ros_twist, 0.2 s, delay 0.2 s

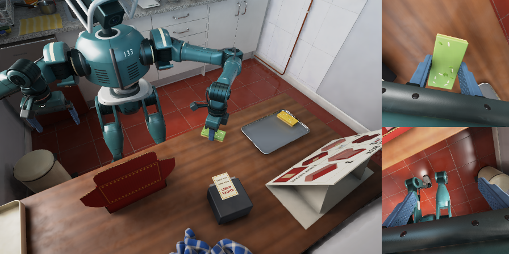R 348 -228 1081, 0 0 -100, 0 -100 0, 110. L 471 312 976, 0 0 -100, -76 65 0, 46. Base. Camera 969 46 1637, -63 21 -75, 31 95 1

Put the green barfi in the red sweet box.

right_twist: {linear: {x: 0.000, y: 0.000, z: 0.000}, angular: {x: 0.00, y: 0.00, z: 0.00}}
right_gripper: {position: 0.110}
left_twist: {linear: {x: 0.026, y: -0.155, z: -0.003}, angular: {x: 0.02, y: 0.00, z: -0.59}}
left_gripper: {position: 0.042}
cmd_vel: {linear: {x: 0.000, y: 0.000}, angular: {z: 0.00}}
